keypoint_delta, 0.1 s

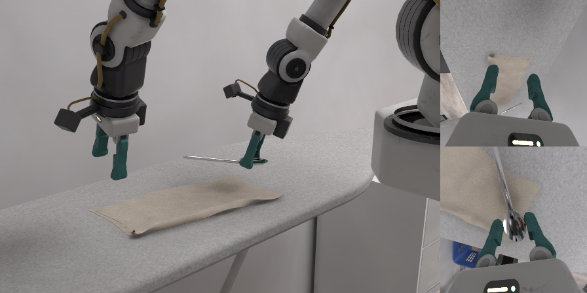R 56 350 1030, -32 94 11, 31 0 95, 36. L -170 289 838, -18 95 24, -56 -31 77, 50. Camera 1299, 0 31 95, 100 1 0

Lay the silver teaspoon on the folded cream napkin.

R484501498508500494488501480 L500500500
